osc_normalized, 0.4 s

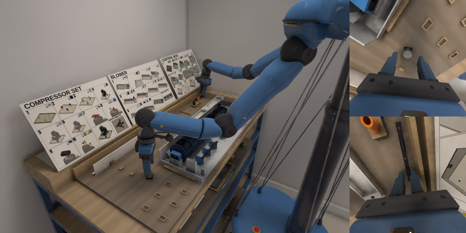R 712 -306 59, 16 -1 -99, 98 -10 16, 19. L 489 589 74, 1 1 -100, -49 87 0, 54. Base. Camera -3 1102 666, 51 -73 -46, -83 -56 -2

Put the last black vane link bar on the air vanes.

[-0.005, 0.000, -0.035, -0.001, -0.019, -0.001, 0.53, 0.004, -0.004, -0.034, -0.012, 0.005, -0.001, -0.15, 0.000, 0.000, 0.000]
